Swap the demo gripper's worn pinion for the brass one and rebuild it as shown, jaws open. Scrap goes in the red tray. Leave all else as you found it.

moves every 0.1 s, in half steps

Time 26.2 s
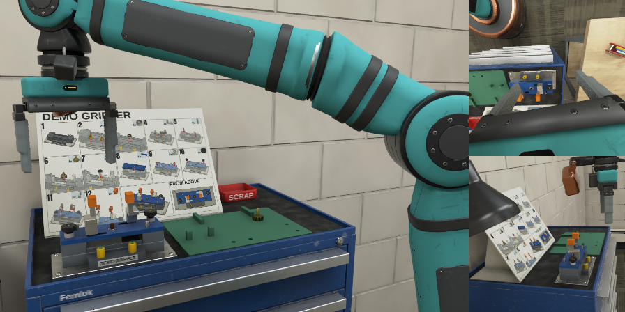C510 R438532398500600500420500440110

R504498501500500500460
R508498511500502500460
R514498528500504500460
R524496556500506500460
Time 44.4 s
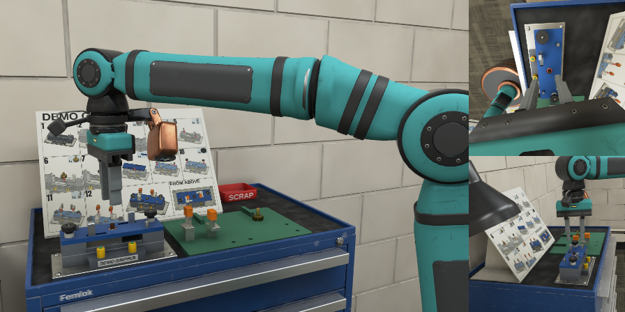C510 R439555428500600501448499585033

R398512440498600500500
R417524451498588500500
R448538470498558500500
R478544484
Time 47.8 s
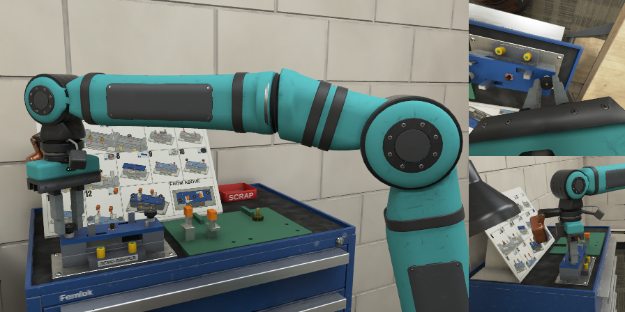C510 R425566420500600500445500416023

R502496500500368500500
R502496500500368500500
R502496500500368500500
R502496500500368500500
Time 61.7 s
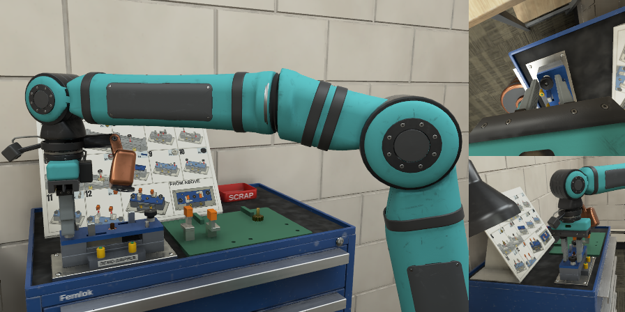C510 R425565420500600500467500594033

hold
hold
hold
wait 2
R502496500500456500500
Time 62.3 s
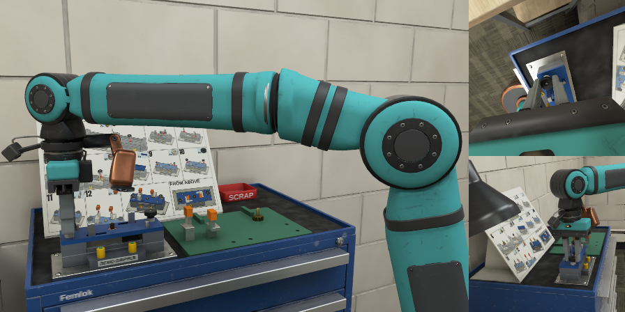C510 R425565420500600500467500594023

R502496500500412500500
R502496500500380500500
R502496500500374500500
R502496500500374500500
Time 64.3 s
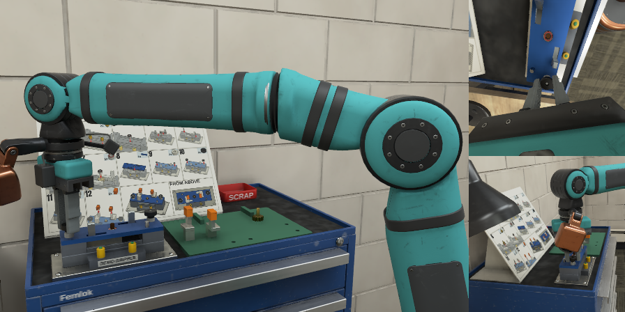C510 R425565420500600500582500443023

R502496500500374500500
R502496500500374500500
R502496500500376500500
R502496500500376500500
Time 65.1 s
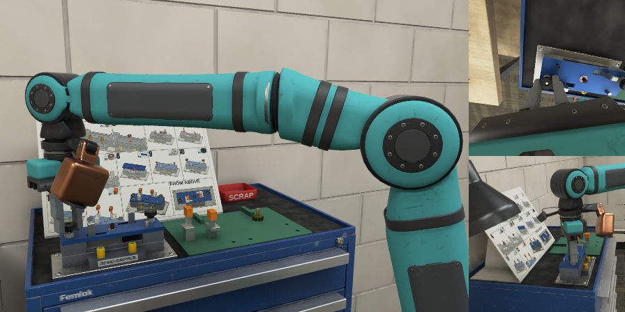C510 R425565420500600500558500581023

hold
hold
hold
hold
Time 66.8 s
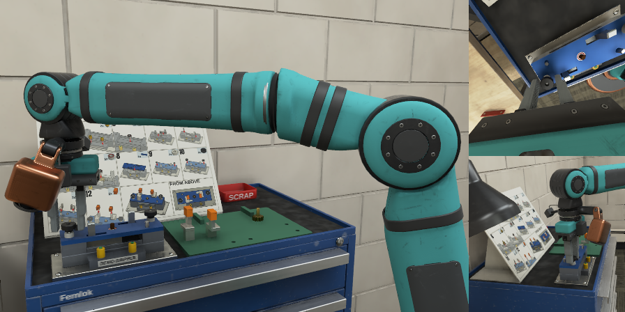C510 R425565420500600500599500512033

R502498498500626500500
R502496498502626502500
R502496500502624502500
R504496501502624502500
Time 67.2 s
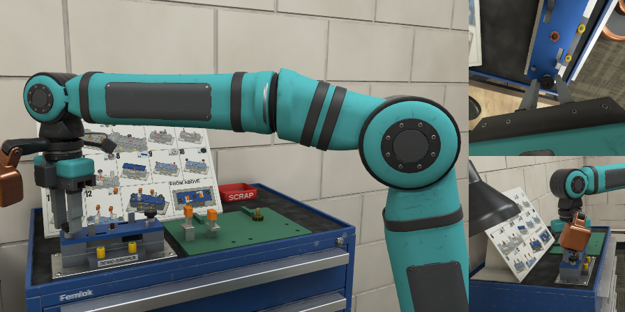C510 R425565420500600500578500438033

R504498501500624500500
R502498498500626500500
R502498498500626500500
R502496498500626500500
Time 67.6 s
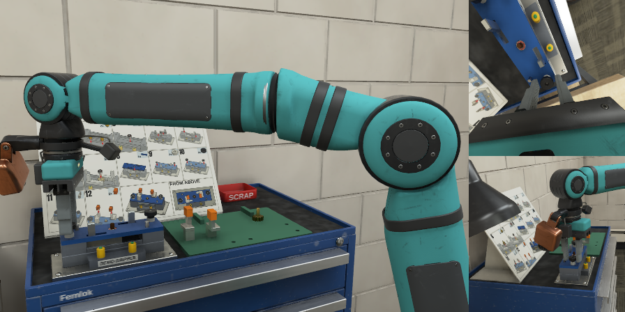C510 R425565420500600500512500401033

R504496501500624500500
R504496501502624500500
R504498501502624500500
R502496498502626500500
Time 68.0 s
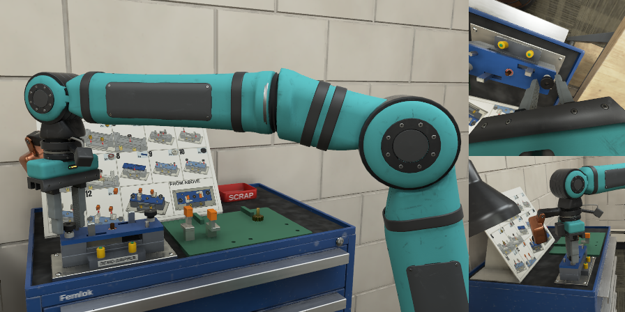C510 R425565420500600500438500421033

R502498498500626500500
R502498498500626500500
R502498500500624500500
R502496500500624500500
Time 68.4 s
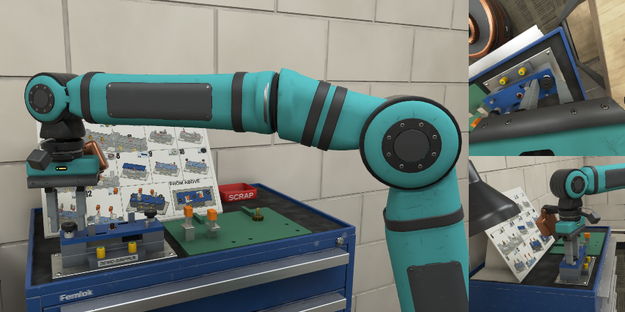C510 R425565420500600500401500488033

R502496500500626500500
R504496499500626500500
R504498499500626498500
R504498499500624498500
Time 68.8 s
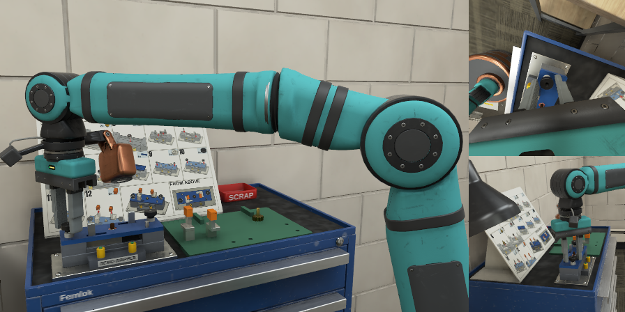C510 R425565420500600500422500562033

R502498500500618500500
R502496500500582500500
hold
R502498500500510500500
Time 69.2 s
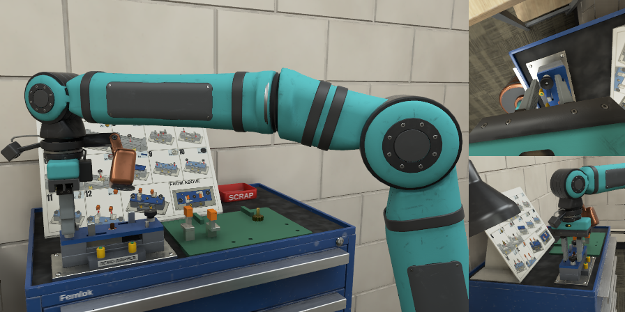C510 R425565420500600500466500594033

hold
hold
R504496499500500500467
hold
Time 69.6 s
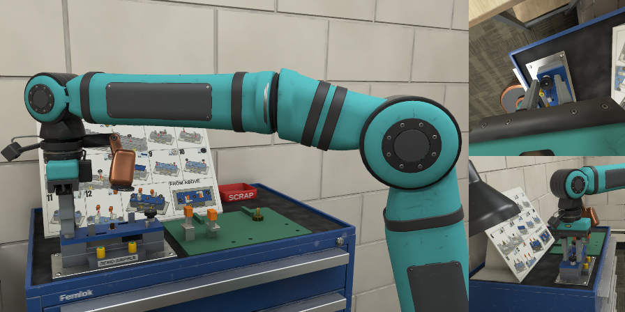C510 R425565420500600500466500594023

hold
hold
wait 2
R502496500500456500500
R502496500500412500500
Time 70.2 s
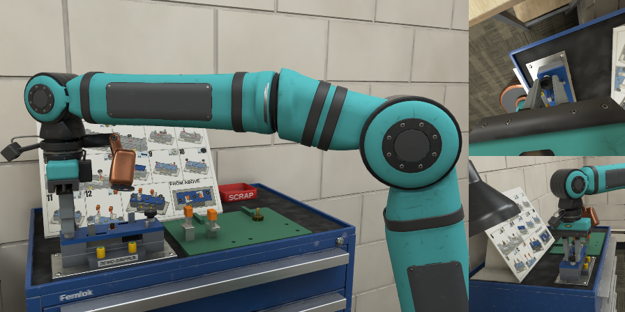C510 R425565420500600500461500592023

R502496500500382500500
R502496500500376500500
R502496500500374500500
R502496500500374500500
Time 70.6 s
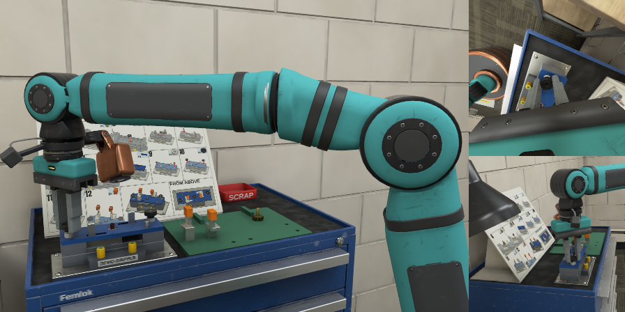C510 R425565420500600500408500540023

R502496500500374500500
R502496500500374500500
R502496500500374500500
R502496500500376500500
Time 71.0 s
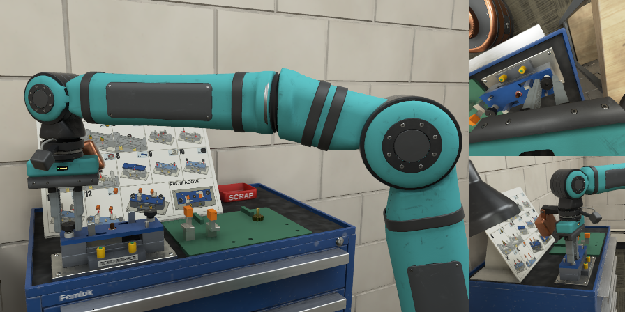C510 R425565420500600500407500463023

R502496500500376500500
R502496500500376500500
R502496500500374500500
R502496500500374500500
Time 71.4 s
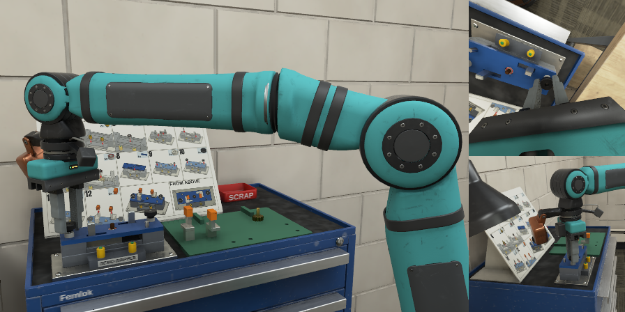C510 R425565420500600500460500408023

R502496500500374500500
R502496500500374500500
R502496500500374500500
R502496500500376500500
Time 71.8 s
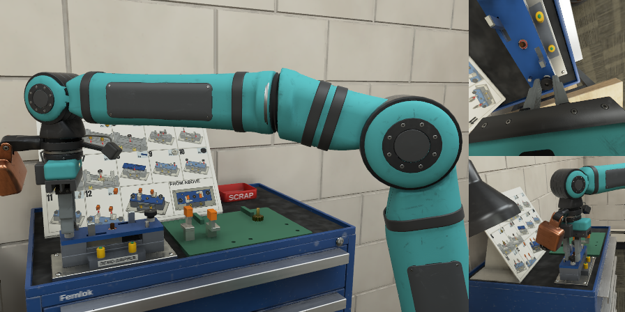C510 R425565420500600500537500407023

R502496500500376500500
R502496500498374500500
R502496498498374500500
R502496498500374500500
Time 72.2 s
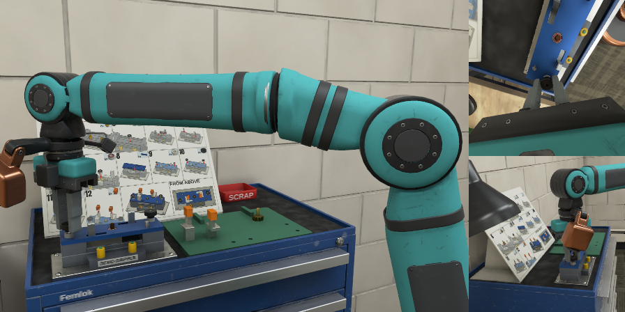C510 R425565420500600500592500460023

R502496498500374500500
R502496498500374500500
R502496498500376500500
R502496498500376500500
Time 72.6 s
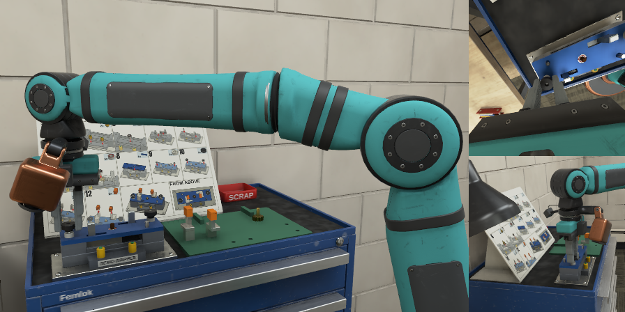C510 R425565420500600500593500537023

R502496498500376500500
R502496498500382500500
R502496498500418500500
R502496500500458500500
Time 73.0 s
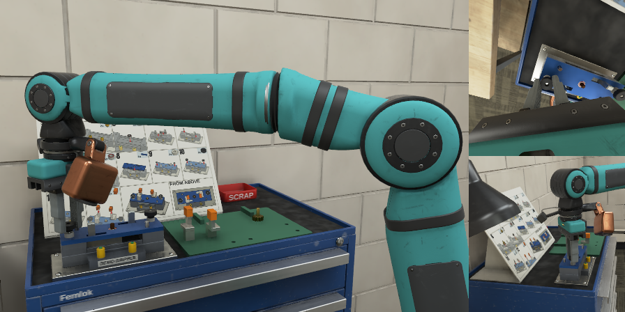C510 R425565420500600500547500588023

hold
hold
hold
R502496498500502500514
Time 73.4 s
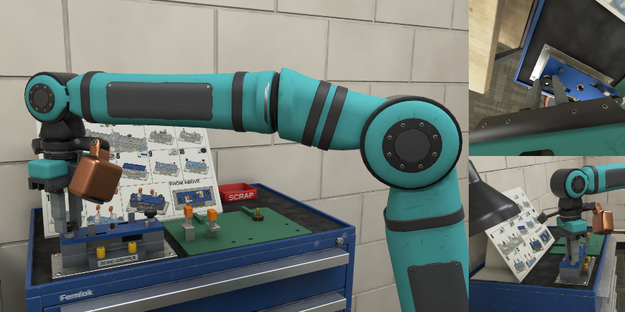C510 R425565420500600500542500591023

R502496498500502500510
hold
R504496501500500500500
hold
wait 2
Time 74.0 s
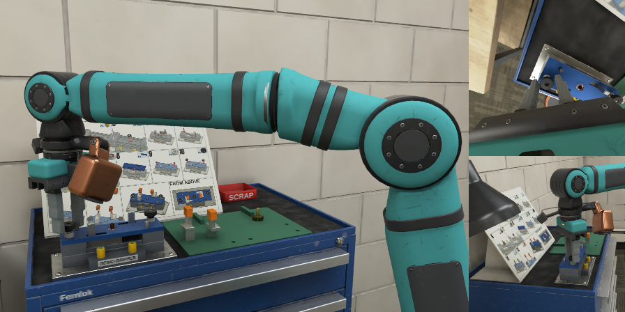C510 R425565420500600500543500590033

R502498498500544500500
R502498498500588500500
R502498498500618500500
R504496501500624500500
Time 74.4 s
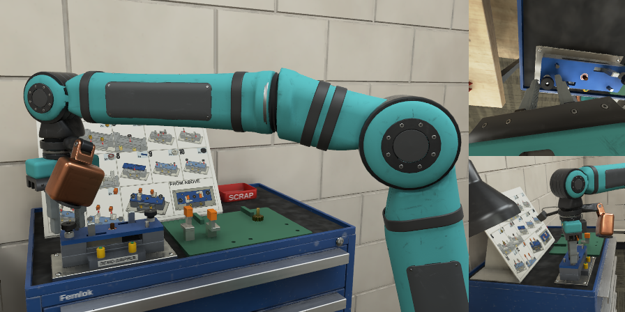C510 R425565420500600500576500565033

R504496501500624500500
R504496501500626500500
R502498500500626502500
R502498498500626502500
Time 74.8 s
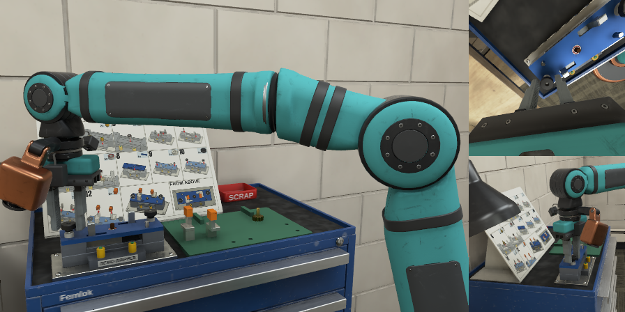C510 R425565420501600500600499492033

R504498499500624500500
R504496499500624500500
R502496500502624500500
R502496500502626500500
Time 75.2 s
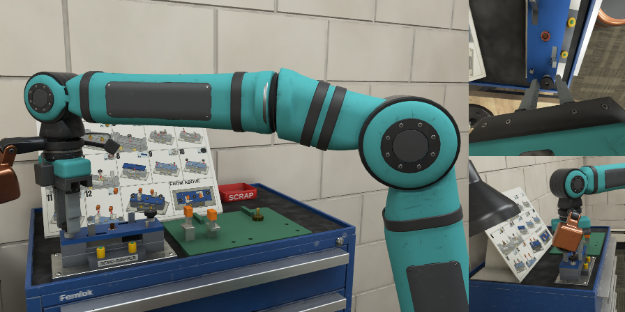C510 R425565420500600500565499424033

R502498498502626500500
R504498499500626502500
R504496499500626502500
R504496501500626500500
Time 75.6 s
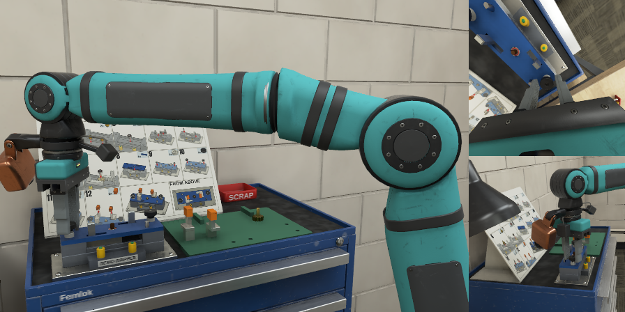C510 R425565420500600500492500400033

R502498500500624500500
R502498500502624500500
R502496498502624500500
R502496498500618500500
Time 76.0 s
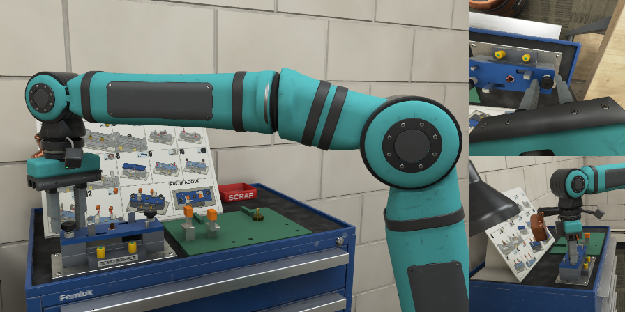C510 R425565420500600500424500435033

R502498498500582500500
hold
hold
hold
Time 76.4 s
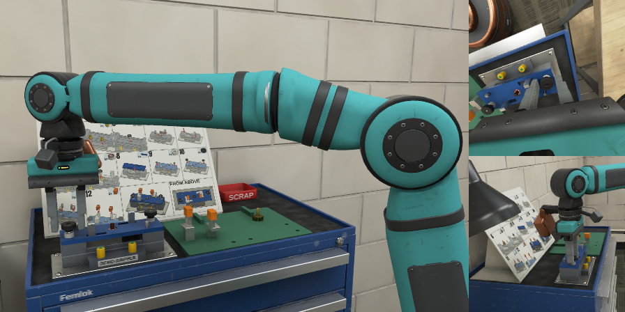C510 R425565420500600500406500466033

R502498500500500500500
hold
hold
R504496501500500500467
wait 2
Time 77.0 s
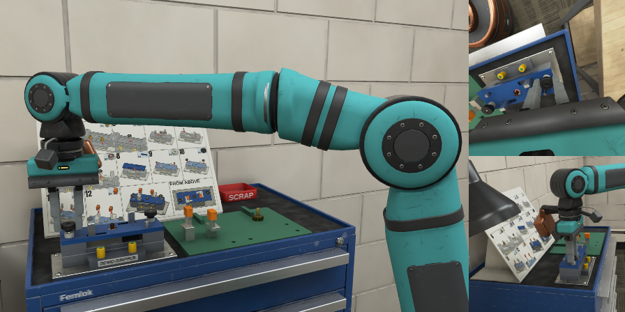C510 R425565420500600500406500466023

hold
hold
hold
R502496498500458500500
R502496498500416500500
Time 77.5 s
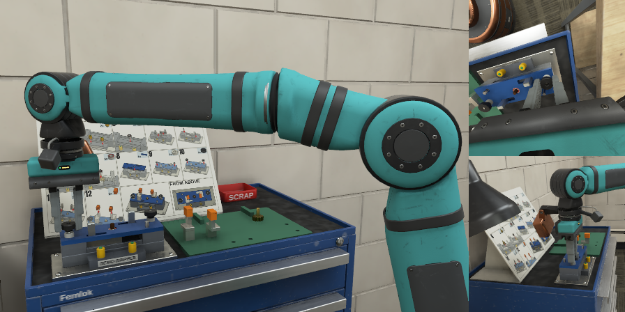C510 R425565420500600500411500454023

R502496498500386500500
R502496498500380500500
R502496498500378500500
R502496500500378500500
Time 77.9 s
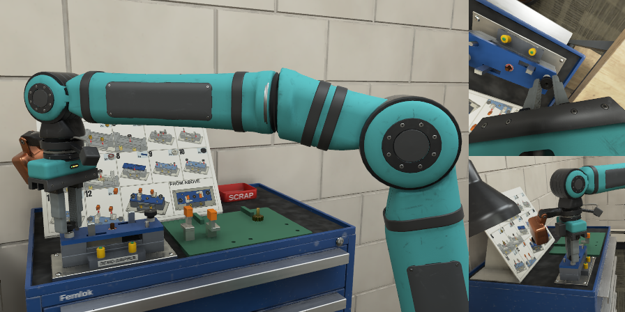C510 R425565420500600500466500406023

R502496500500380500500
R504496501500380500500
R502496500500380500500
R502496500500378500500
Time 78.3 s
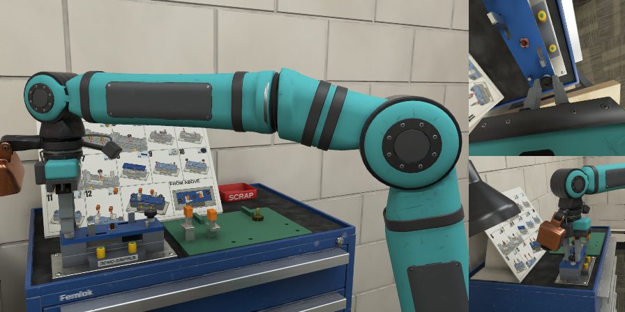C510 R425565420500600500540500408023

R502494500500378500500
R502494500500378500500
R502494500500380500500
R502494500500380500500
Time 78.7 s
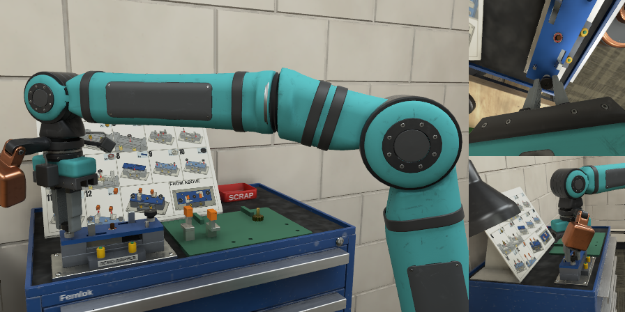C510 R425565420500600500592500461023

R502494500500380500500
R502494500500378500500
R502494500500378500500
R502494500500386500500
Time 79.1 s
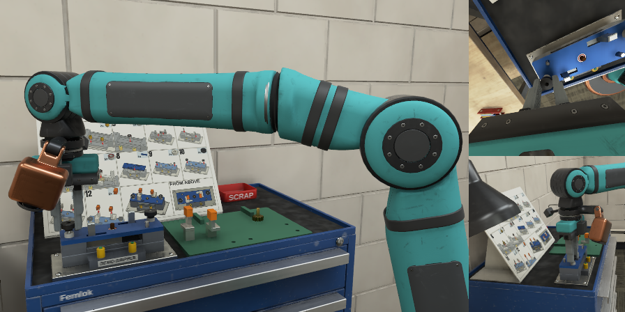C510 R425565420500600500594500535023

R502494500500422500500
R502496500500462500500
hold
hold
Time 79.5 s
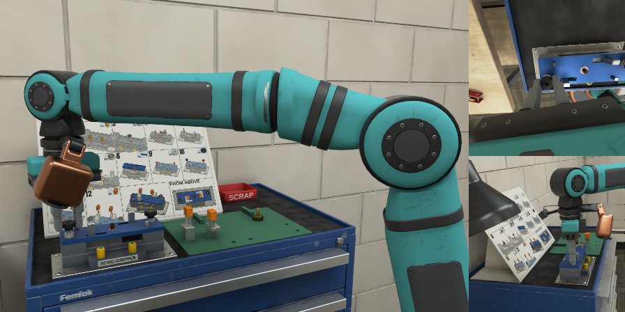C510 R425564420500600500581500558023

hold
R502482500
R506468501500504500500
R523454510500528500500
R545452521500554500500
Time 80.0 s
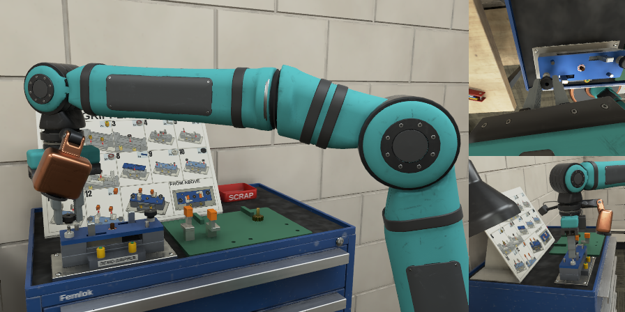C510 R426560420500600500584500554023

R575464538500582500500
R598480549500596500500
R611492557500604500500
R612496560502606500500
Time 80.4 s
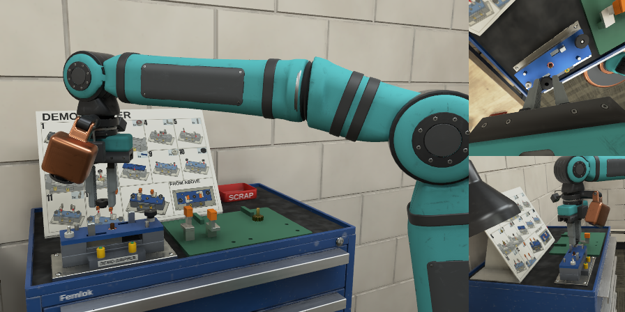C510 R441556428500600499600500501023

R612498560502608500500
R613498558502608500500
R615496558500606500500
R615496558500606500500
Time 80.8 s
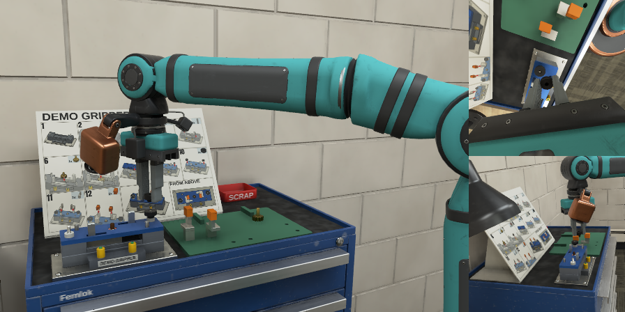C510 R461556439500600500579500439023

R615498558500606498500
R615498558502608498500
R612500560502608498500
R610508559502608498500
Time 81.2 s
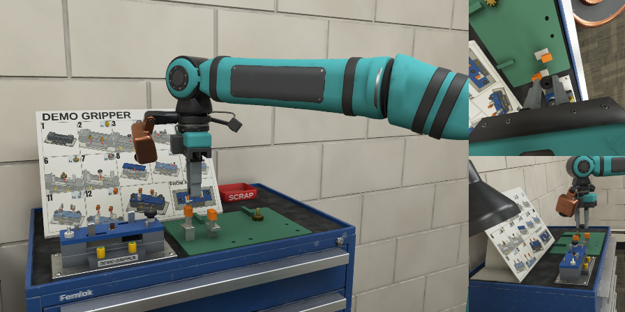C510 R481556450500600499523499403023

R603530554502606498500
R592554547502606498500
R568582535502606498500
R543598521502598500500
